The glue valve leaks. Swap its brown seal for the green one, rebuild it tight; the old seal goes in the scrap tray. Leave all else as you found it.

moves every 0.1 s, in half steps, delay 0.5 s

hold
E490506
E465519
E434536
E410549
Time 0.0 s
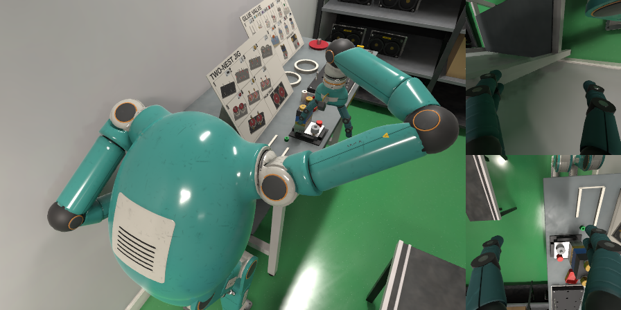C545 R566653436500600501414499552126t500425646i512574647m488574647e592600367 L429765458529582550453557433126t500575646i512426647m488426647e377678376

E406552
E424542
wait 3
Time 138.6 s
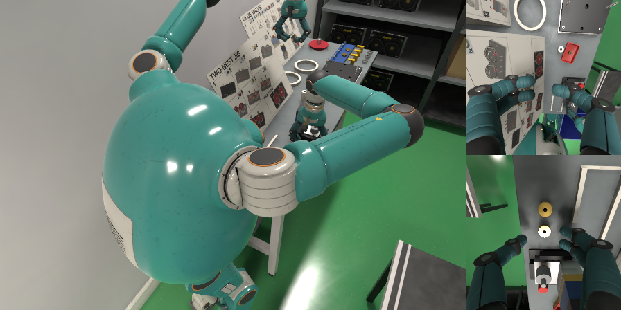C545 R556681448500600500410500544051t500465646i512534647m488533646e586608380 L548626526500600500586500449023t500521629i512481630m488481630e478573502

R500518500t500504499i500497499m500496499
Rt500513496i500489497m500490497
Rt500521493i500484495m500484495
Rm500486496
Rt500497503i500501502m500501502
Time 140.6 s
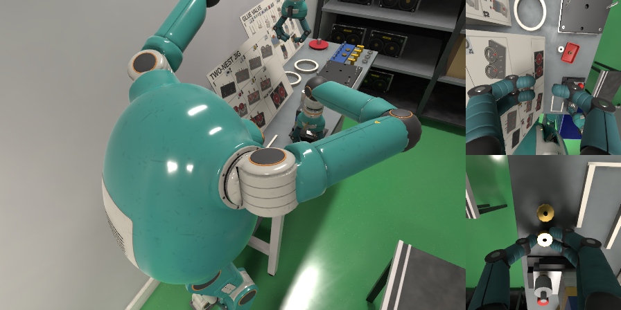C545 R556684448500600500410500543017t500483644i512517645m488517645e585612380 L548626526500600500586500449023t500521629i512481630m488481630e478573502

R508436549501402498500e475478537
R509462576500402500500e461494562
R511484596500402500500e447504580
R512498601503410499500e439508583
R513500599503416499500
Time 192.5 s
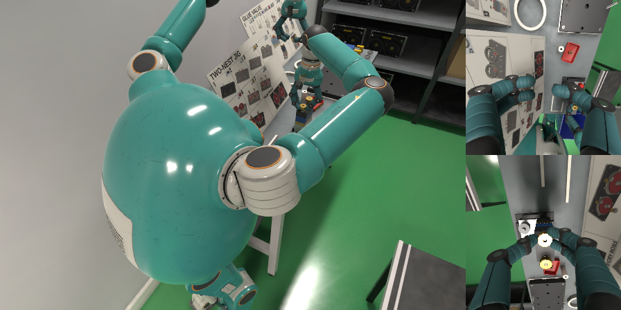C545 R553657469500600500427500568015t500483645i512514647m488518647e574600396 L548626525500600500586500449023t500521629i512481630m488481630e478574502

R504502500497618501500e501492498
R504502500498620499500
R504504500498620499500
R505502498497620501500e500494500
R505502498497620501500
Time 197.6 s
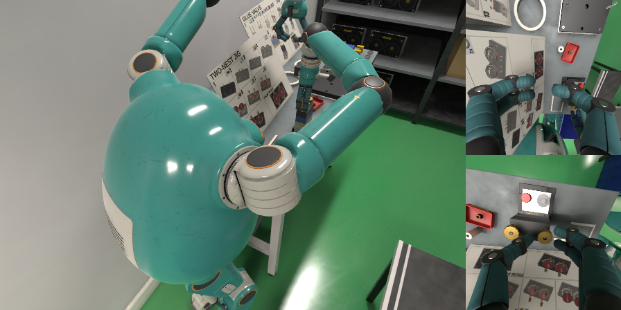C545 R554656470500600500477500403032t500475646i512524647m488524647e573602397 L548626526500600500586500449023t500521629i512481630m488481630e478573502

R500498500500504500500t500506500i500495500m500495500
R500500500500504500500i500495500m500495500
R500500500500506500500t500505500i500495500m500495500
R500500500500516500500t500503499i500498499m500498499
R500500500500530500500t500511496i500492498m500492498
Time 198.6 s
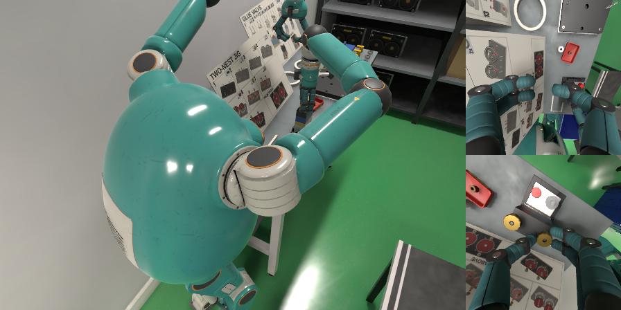C545 R554657470500600500502500400021t500481646i512518647m488519647e573603397 L548626526500600500586500449023t500521629i512481630m488481630e478573502

R501500498499616502500t500511496i500492497e501496498
R500500500500614500500t500513495i500490497m500488496
R500498500498614499500t500514494i500490496m500487495
R500500500497614501500i500489496e502496501
R502500501499614502500t500512495m500488496
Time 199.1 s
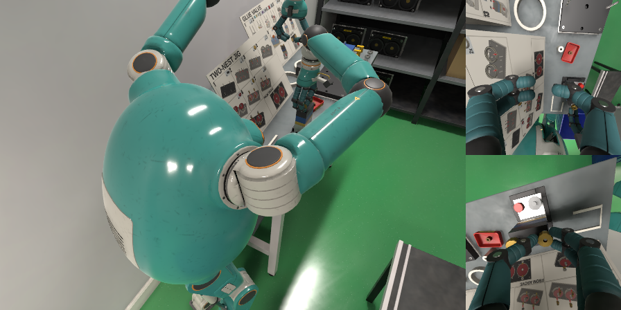C545 R554657470500600500426500433017t500484645i512517646m488519646e573603397 L548626526500600500586500449023t500521629i512481630m488481630e478573502

R502498501500616500500i500490497
R502498501498616499500
R500500500497614501500e497494501
R502500501499612502500
R502500501500612500500
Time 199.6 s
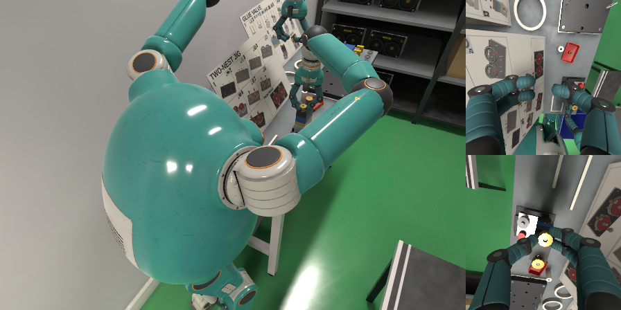C545 R554657469500600500406500534016t500484645i512517646m488518646e574602396 L548626525500600500586500449023t500521629i512481630m488481630e478573502

R502500501498614499500t500512495m500489496e499494502
R502500501498614499500i500491497m500490497
R504500502497616501500t500511496i500492497
R504500502499616502500e497494501
R504500502498614499500
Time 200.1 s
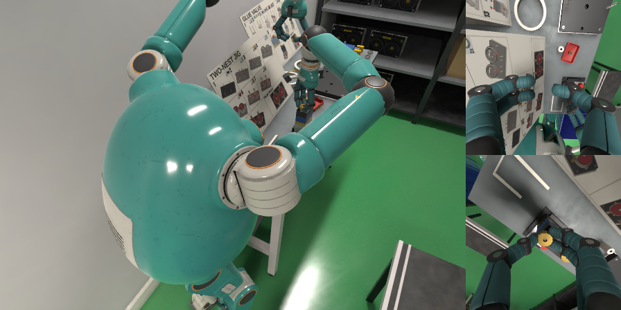C545 R553657469499600500485500599016t500484645i512516646m488518646e574601396 L548626526500600500586500449023t500521629i512481630m488481630e478573502

R504500502498616499500m500492497
R502500501497616501500i500493497
R502500501497614501500t500511496i500494498e500492500
R502500501498614499500t500510496m500493498
R502500501498616499500
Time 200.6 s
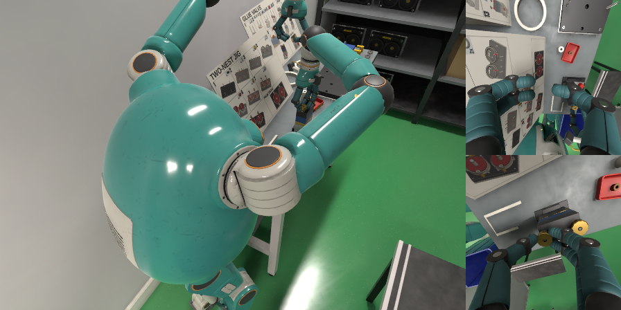C545 R553657470499600500580500560016t500483645i512516646m488517646e574600396 L548626526500600500586500449023t500521629i512481630m488481630e478573502

R502500501500608500500
R503500499500566500500
R501500498500524500500t500508497i500495498m500494498
Rt500507498i500497499m500495499
Rt500508497i500496498m500494498
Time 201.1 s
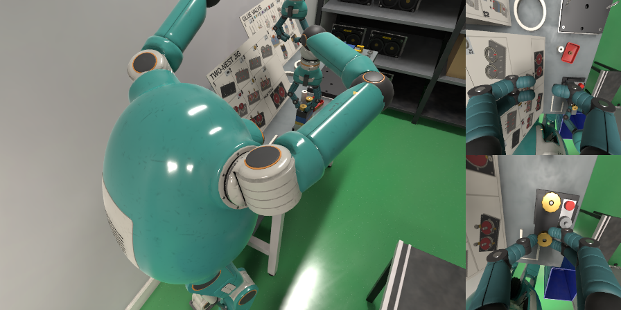C545 R553657470500600500585500448017t500483645i512516646m488517646e573599397 L548626526500600500586500449023t500521629i512481630m488481630e478573502

Rt500505498i500497499m500496499
R500500500t500502499i500499499m500499499
R500498500500494500500t500499500i500501500m500501500
R500494500500458500500t500498500i500502500m500502500e500492500
R498488499500414500500t500497500i500503500m500503500
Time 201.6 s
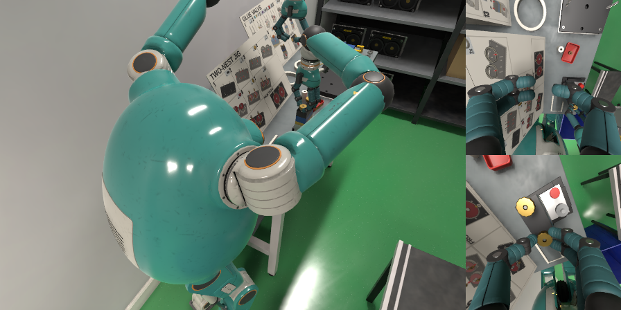C545 R554657470500600500558500418017t500482645i512516646m488518646e573599397 L548626526500600500586500449023t500521629i512481630m488481630e478573502

R499484497502394501500t500496500i500504500m500505500
R499486497502392501500t500495500i500505501
R501494498503392499500i500504501e499498497
R500498500503390499500t500498500i500503501
R501498498501390498500
R501504498500390500500
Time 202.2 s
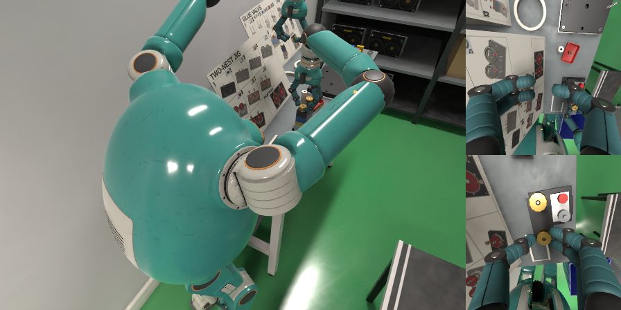C545 R553656470500600500586500450023t500479646i512518646m488520646e573598397 L548626526500600500586500449023t500521629i512481630m488481630e478574502

R501500498502390501500i500501500e503502499
R501500498503392499500
R501498498503392499500
R503500499501390498500
R504500502501390498500e501500503
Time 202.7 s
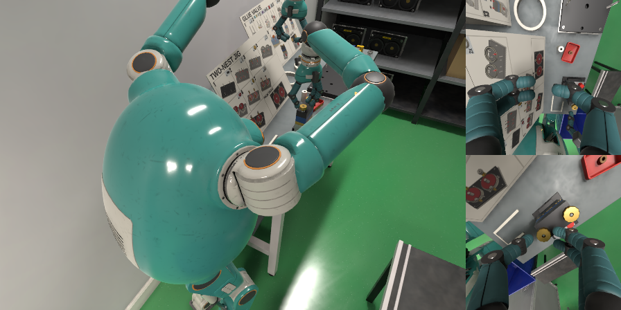C545 R553654470500600500582500557031t500475646i512523647m488524646e573599396 L548626526500600500586500449023t500521629i512481630m488481630e478574501

R502500501500392500500
R502500501502394501500
R502498501503394499500
R502500501501392498500e497498501
R499502502501392498500
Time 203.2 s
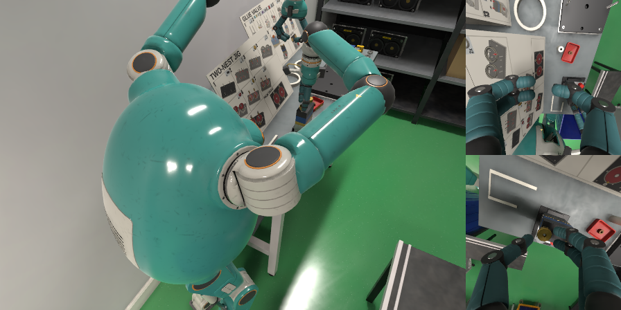C545 R554654469500600500503500600031t500475646i512524647m488524646e574600396 L548626526500600500586500449023t500521629i512481630m488481630e478573501

R499500502502392501500
R500500500502390501500
R502500501501390498500e497498501
R499500502501390498500
R498500504503390499500
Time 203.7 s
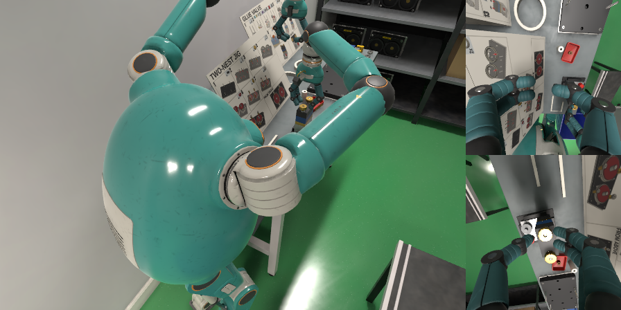C545 R554654469500600500417500555031t500475646i512524647m488524646e574601396 L548626526500600500586500449023t500521629i512481630m488481630e478573502

R499504502502392501500
R499506502501392498500e499500502
R497510501503390499500
R497512501502390501500
R500512500500398500500
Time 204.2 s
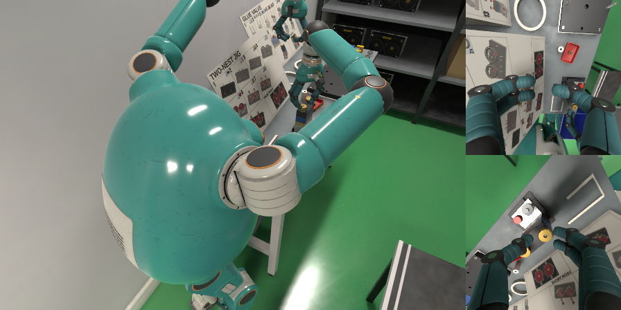C545 R554654470500600500415500448031t500475646i512524647m488524646e573602397 L548626526500600500586500449023t500521629i512481630m488481630e478573502

R500508500501436498500
hold
hold
hold
Rt500506500i500495500m500495500
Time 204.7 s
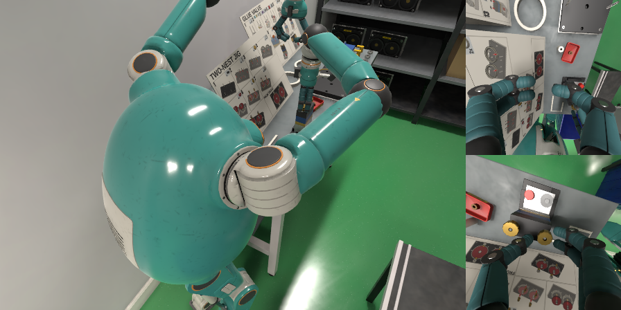C545 R554657470500600500490500400031t500475646i512524647m488524646e573603397 L548626526500600500586500449023t500521629i512481630m488481630e478573502

R500500500500502500500
R500500500500504500500i500495500
R500500500500506500500t500504500i500495500m500495500
R500500500500516500500t500507498i500495499m500495499e501494498
R500500500499530502500t500514494i500490496m500490496
R502500501499564502500t500512495i500492497m500491497
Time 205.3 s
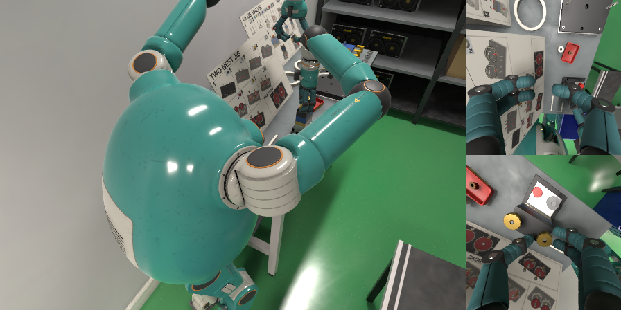C545 R554657470500600500509500400027t500478646i512522647m488522646e573604397 L548626526500600500586500449023t500521629i512481630m488481630e478573502

R503500499500596500500m500490497
R501498498498612499500e501494498
R501498498497616501500t500511496i500492498
R503498499497614501500t500512495i500491497m500489496
R501498498500614500500t500513495i500490497m500488496
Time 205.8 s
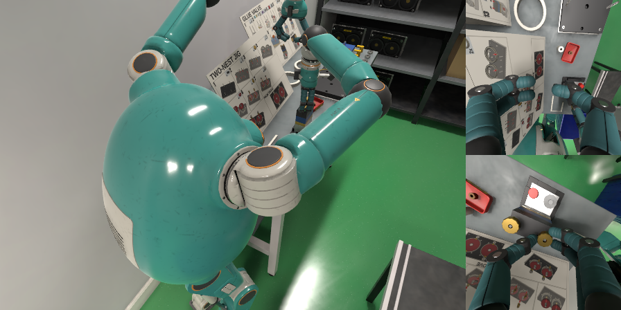C545 R554658470500600500480500402017t500483645i512516646m488518646e573604397 L548626526500600500586500449023t500521629i512481630m488481630e478574502

R500500500500616500500e501494498
R500500500497616501500
R500498500497614501500t500512496i500491497m500489496
R500500500500614500500t500511496
R502500501500614500500t500510496i500492497e501494498
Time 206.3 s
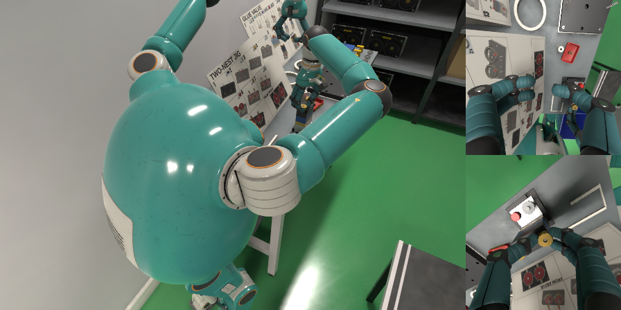C545 R554658470500600500409500460017t500484645i512516646m488518647e574604397 L548626526500600500586500449023t500521629i512481630m488481630e478573502

R502498501497616501500t500510496i500493497m500491497
R502498501497614501500t500509497
R502500501500612500500i500493498
R502500501500612500500i500494498m500492497e503494499
R502500501498614499500t500509497
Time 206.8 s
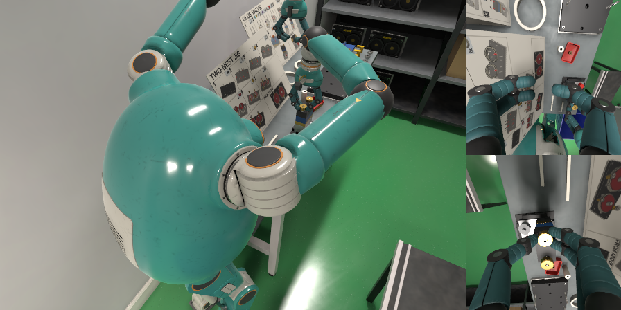C545 R554658469500600500428500570016t500484645i512516646m488518646e574603396 L548626525500600500586500449023t500521629i512481630m488481630e478573502

R502500501497616501500
R502500501497616501500t500508497m500493498
R504500502498614499500i500495498e500492500
R502500501498614499500
R502500501498616499500
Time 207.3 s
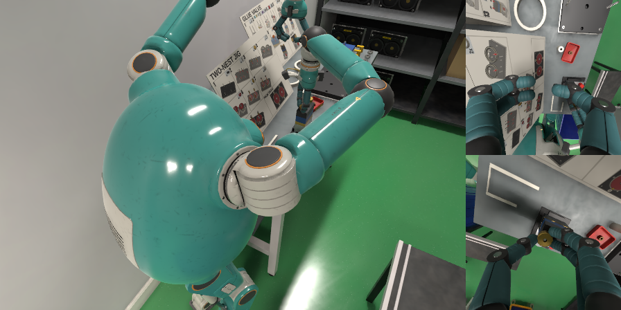C545 R553658469500600500516500599017t500483645i512516646m488518646e574602396 L548626526500600500586500449023t500521629i512481630m488481630e478573502

R502498501498616499500
R502500501499616502500e498492499
R502500501499614502500
R502498501498614499500
R502500501498606499500
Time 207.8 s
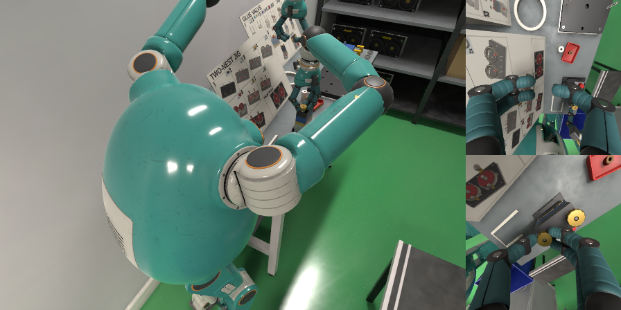C545 R553658470500600500595500532017t500483646i512516646m488518646e574601397 L548626526500600500586500449023t500521629i512481630m488481630e478574502

R502500501500566500500
R501500498500524500500t500508497i500497499m500494498
Rt500506498m500495499
hold
R500500500500500500500t500505498i500498500m500496499
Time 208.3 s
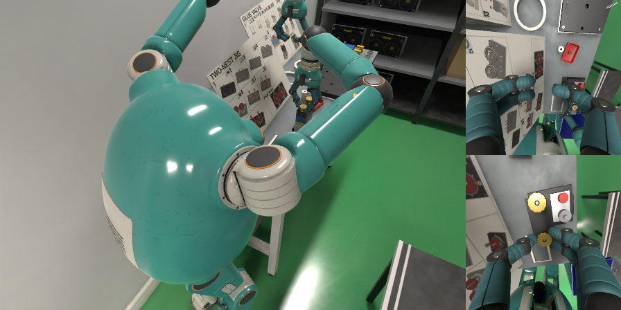C545 R553658470500600500566500425017t500483646i512516646m488518646e573600397 L548626526500600500586500449023t500521629i512481630m488481630e478573502

R500500500500502500500t500502500i500499500m500499500
R500498500500496500500t500499500i500501500m500501500
R501494498500456500500t500498500i500502500m500502500
R499488497502414501500t500497500i500504500m500503500e501492498
R498486499502394501500t500496500i500505500m500505500e501490498
R498486499503392499500t500495499i500505500e500494500
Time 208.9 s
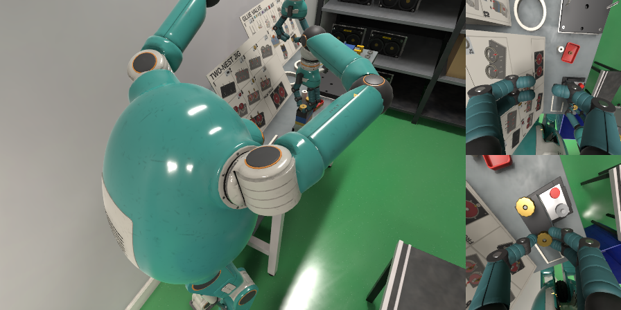C545 R554658470500600500558500418018t500482646i512516646m488518647e573600397 L548626526500600500586500449023t500521629i512481630m488481630e478573502

R499494497501392498500i500504500e502502501
R501496498501390498500
R501500498500390500500
R501500498502390501500
R501500498502392501500e502500496
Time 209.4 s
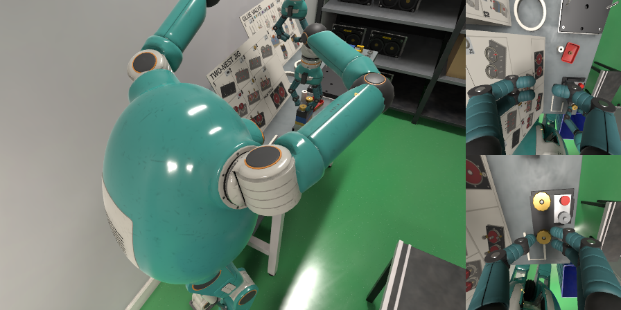C545 R553655470500600500591500459025t500479646i512520646m488521647e573599397 L548626526500600500586500449023t500521629i512481630m488481630e478573501

R501500498503392499500
R503500499503392499500
R503502499500392500500
R502500501501390498500e499498502
R502500501501390498500
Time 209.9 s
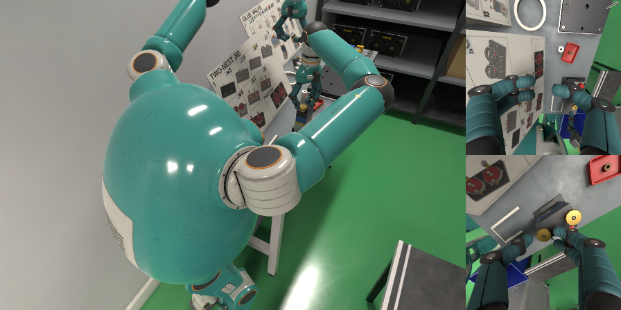C545 R553655469500600500582500557032t500475645i512523646m488524647e574601397 L548626526500600500586500449023t500521629i512481630m488481630e478573502

R502500501501392498500
R502500501502394501500
R502500501502394501500e500498500
R502500501501392498500
R501498503501390498500
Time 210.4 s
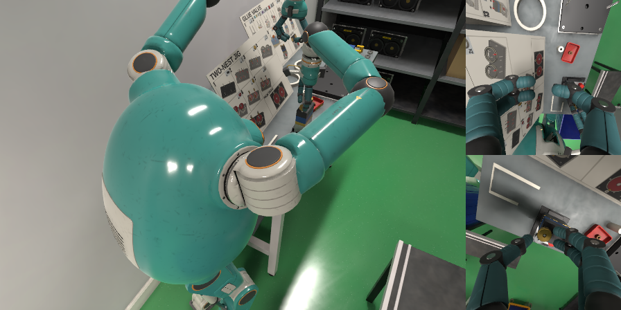C545 R554655469500600500493500600032t500475645i512523646m488524647e574601396 L548626526500600500586500449023t500521629i512481630m488481630e478573502

R499502502502390501500
R499500502502392501500
R499500502503392499500e499496502
R499500502503390499500
R499500502501392498500
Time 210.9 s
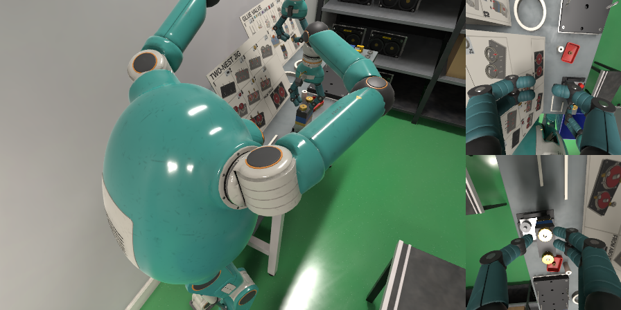C545 R554655469500600500411500547032t500475645i512523646m488524647e574601396 L548626526500600500586500449023t500521629i512481630m488481630e478573502

R499506502501392498500
R497510501502390501500
R498514499502390501500e501504498
R500514500503400499500
R500508500501438498500
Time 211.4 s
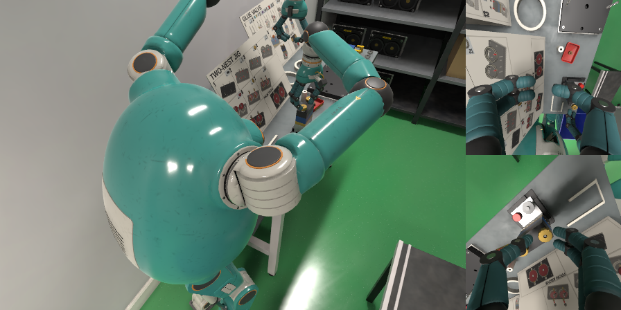C545 R554655470500600500421500439032t500475645i512523646m488524647e573602397 L548626526500600500586500449023t500521629i512481630m488481630e478573502

R498504499500478500500
R500500500500496500500
hold
Rt500503500i500496500m500495500
R500498500500502500500t500504500i500495500m500494500
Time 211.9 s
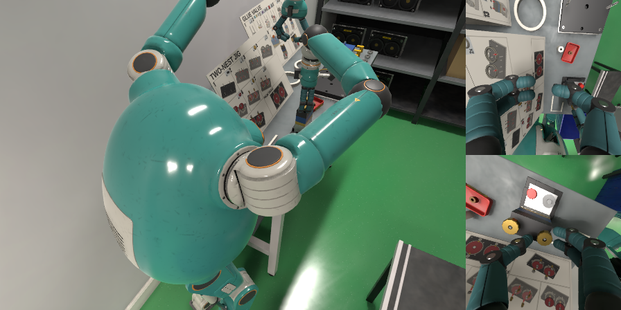C545 R554658470500600500504500400032t500475645i512523646m488524647e573604397 L548626526500600500586500449023t500521629i512481630m488481630e478573502

hold
R500500500500504500500t500504500i500495500m500495499
R500500500500506500500t500504500
R500500500500514500500t500504500m500499499
R502500501500530500500t500502499i500498499m500496499
R502500501500564500500t500509496i500493497m500491497
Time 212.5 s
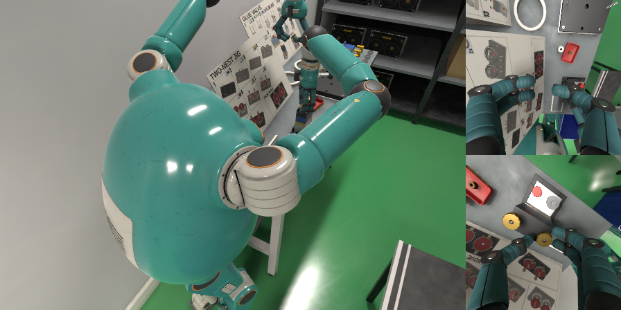C545 R554658470500600500508500400026t500477645i512520646m488520647e573604397 L548626526500600500586500449023t500521629i512481630m488481630e478573502

R502500501498598499500t500514494i500489496m500486495e500496500
R500500500497612501500m500485495
R500500500499614502500t500514494i500489496m500484494
R502500501500614500500t500515493i500488495m500483493
R502500501498614499500t500517493m500482493e500494500
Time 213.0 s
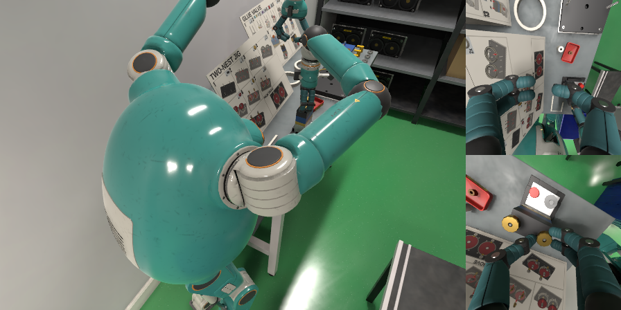C545 R554658470500600500496500400020t500481645i512517646m488519647e573604397 L548626526500600500586500449023t500521629i512481630m488481630e478573502

R502500501498616499500t500516493
R502498501500616500500
R502500501499614502500
R502500501499614502500e500494500
R502500501498616499500
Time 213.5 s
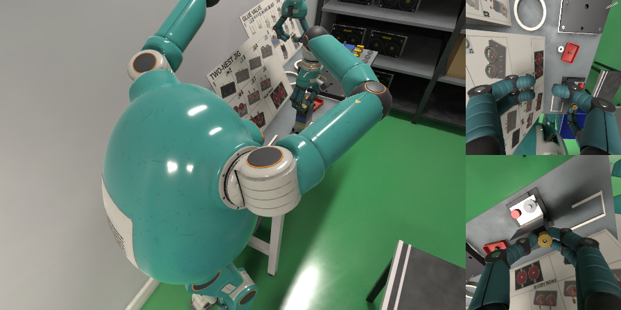C545 R554658470500600500413500450015t500483644i512514645m488517646e574605397 L548626525500600500586500449023t500521629i512481630m488481630e478573502

R502500501498616499500t500515494i500489496
R502500501497614501500
R504500500497612501500
R504500500498612499500m500484494e501494498
R504500500498614499500
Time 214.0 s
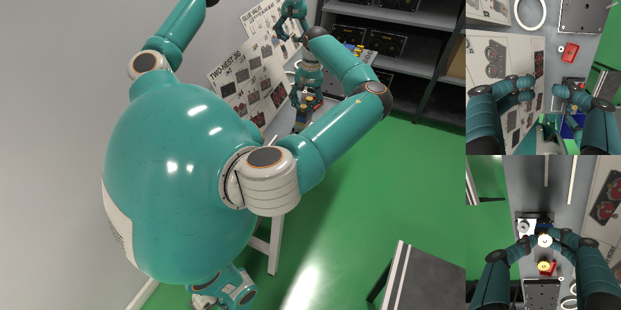C545 R554658469499600500415499553015t500484644i512514645m488517646e574604396 L548626525500600500586500449023t500521629i512481630m488481630e478573502

R504500500498616499500t500514494i500491496m500485494
R503500499498616499500
R503500499498616499500i500491497e501494498
R503500499499616502500
R503500499499614502500
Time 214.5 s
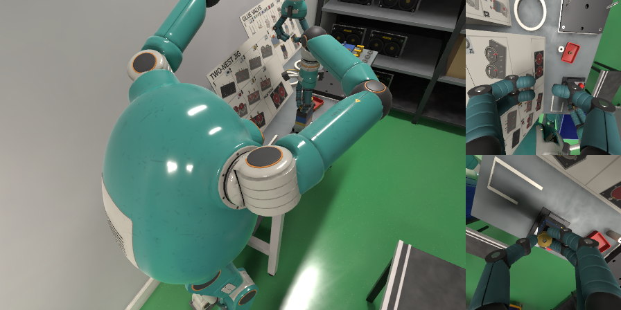C545 R553658469500600500516500599015t500483644i512514645m488517646e574603397 L548626526500600500586500449023t500521629i512481630m488481630e478573502

R503500499497614501500e500496500
R503500499497616501500
R503500499497616501500
R501500498497614501500t500513495i500492497m500486495
R501500498498606499500e498492499
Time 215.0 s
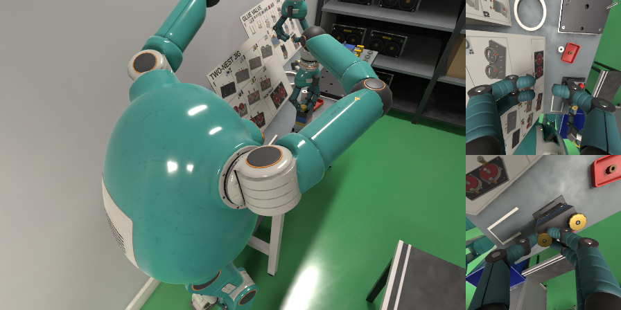C545 R553658470500600500591500541015t500483644i512514645m488517646e574603397 L548626526500600500586500449023t500521629i512481630m488481630e478573502

R501500498498566499500
R498500499500524500500
R498500499t500508497i500497499m500490497
hold
Rt500507497m500492497
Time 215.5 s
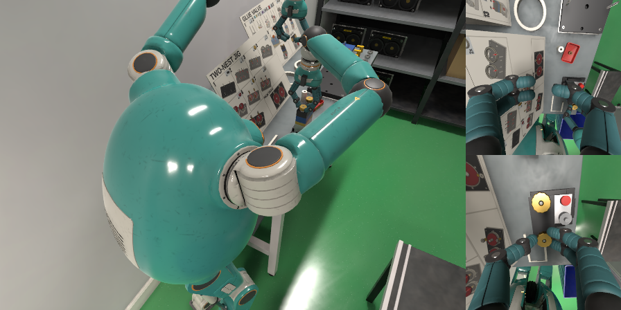C545 R554658470500600500579500439015t500483644i512514645m488517646e574603397 L548626526500600500586500449023t500521629i512481630m488481630e478573502

R498500499500502500500t500503499i500498499m500497499
R498498499500496500500t500499500i500501500m500501500
R498494499500456500500t500498500i500502500m500502500
R498488499500414500500t500497500i500503500m500503500
R499486497500394500500t500496500i500504500m500504500
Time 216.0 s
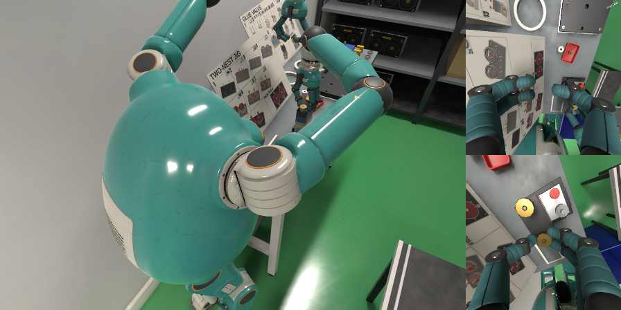C545 R554658470500600500558500418016t500482644i512514646m488517646e573602397 L548626526500600500586500449023t500521629i512481630m488481630e478573502

R499486497503390499500t500497500
R501492498503390499500i500505500m500503500e503494497
R501498498500392500500t500499500e501494498
R501500498500392500500t500499501i500504501
R501500498503390499500m500501500
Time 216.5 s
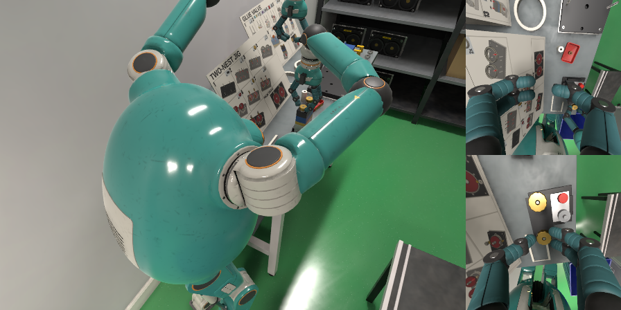C545 R553656470500600500586500449022t500479645i512517646m488520646e573602397 L548626526500600500586500449023t500521629i512481630m488481630e478573502

R501500498503390499500t500499501
R503500499500392500500t500499500i500501500e500500500
R500500500500392500500
R502500501503390499500
R502500501503390499500
